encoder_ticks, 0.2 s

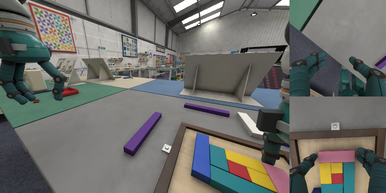R joints 92 65 -94 130 -94 78 107, 319 -203 29, -6 -14 -99, -92 40 0, 102, tips 0 -62 145, 12 57 147, -12 58 147. L joints 83 85 -69 113 -81 85 -28, 415 317 131, 0 0 -100, 26 -96 0, 57, tips 0 38 145, 12 -36 147, -12 -37 147. Torso joints 481. Base. Camera 201 11 217, 94 11 -33, 11 -99 0
3097,2786,983,3523,978,2935,3268,102,0,-62,145,12,57,147,-12,58,147,2989,3010,1261,3328,1121,3020,1730,57,0,38,145,12,-36,147,-12,-37,147,481,0,0,2048

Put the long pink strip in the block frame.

3098,2786,983,3523,978,2935,3268,105,0,-62,145,12,60,147,-12,60,147,2989,3010,1261,3328,1121,3020,1730,58,0,38,146,12,-37,147,-12,-37,147,481,0,0,2048
